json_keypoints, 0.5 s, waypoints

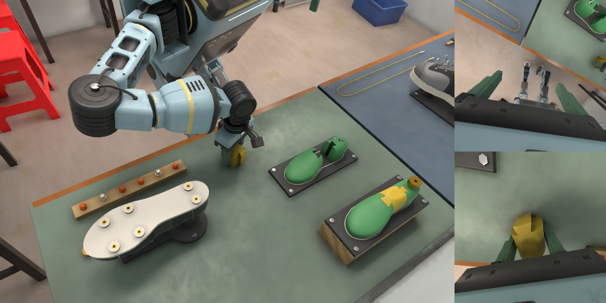R 388 -271 21, 0 -1 -100, 11 -99 0, 51. L 342 129 322, 0 0 -100, 0 -100 0, 110. Base. Camera 735 -699 738, -40 47 -79, 72 70 5
{"right": {"points": [388.1, -270.1, 140.5, 383.9, -235.7, 20.4, 391.8, -305.8, 20.7]}, "left": {"points": [342.1, 129.1, 442.1, 342.2, 63.9, 322.2, 342.2, 193.9, 322.1]}, "base": [0.0, 0.0, 0.000]}

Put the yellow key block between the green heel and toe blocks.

{"right": {"points": [391.6, -265.1, 155.6, 389.2, -234.3, 35.5, 393.5, -297.0, 35.8]}, "base": [-0.1, -0.1, 0.000]}
